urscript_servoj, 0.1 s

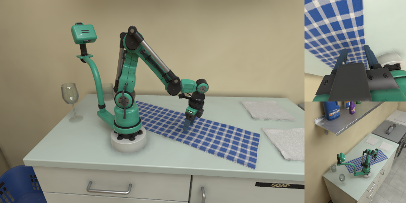R joints 43 13 139 6 100 32, 192 -151 72, -6 20 -98, -96 -27 0, 44. Camera -315 -536 484, 57 69 -44, 77 -64 -2
servoj([0.7438, 0.2213, 2.4315, 0.1067, 1.7466, 0.5644])
rq_move(109)

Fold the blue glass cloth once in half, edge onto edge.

servoj([0.7605, 0.2710, 2.5569, 0.0994, 1.7524, 0.5390])
rq_move(119)
